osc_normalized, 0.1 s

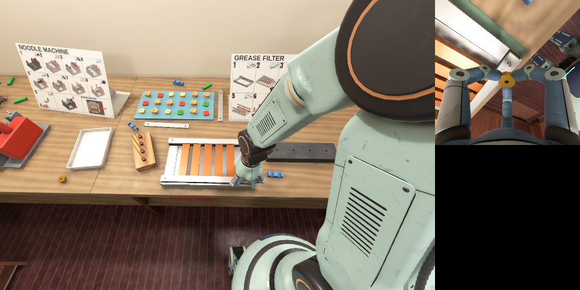R 292 111 68, -1 0 -100, -99 -11 1, 21, tips 0 -20 132, 17 8 131, -16 9 131. Base. Head 0 57. Camera 37 210 696, 54 0 -84, 0 -100 0

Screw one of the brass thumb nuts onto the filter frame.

[0.005, -0.018, -0.013, 0.000, 0.000, 0.000, 0.91, 0.000, 0.000, 0.000, 0.000, 0.000, 0.000, 0.000, 0.000, 0.000, 0.000, 0.000, 0.000, 0.000, 0.000]
